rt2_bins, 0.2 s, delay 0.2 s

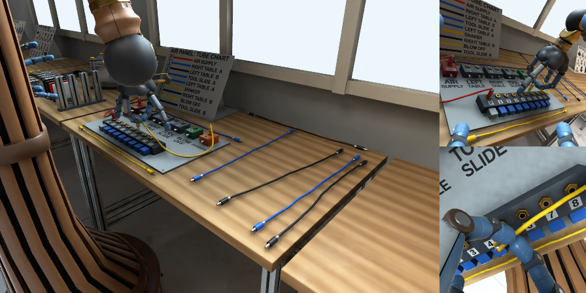R 311 -48 91, 0 0 -100, -96 -27 0, 0, tips 0 -10 166, 121 0 174, 0 9 166, -120 0 175. L 122 297 244, 84 -55 2, -19 -26 95, 195, tips 0 110 179, 110 0 179, 0 -109 179, -109 0 179. Camera -220 -1006 505, 63 64 -44, 72 -70 0

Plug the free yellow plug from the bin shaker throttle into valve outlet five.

0 128 128 127 128 128 128 255 128 128 128 128 128 128 128 128 128 128 128 128 128 128 128 128 128 128 0 128 128 128 128 128 128 128 128 128 128 128 128
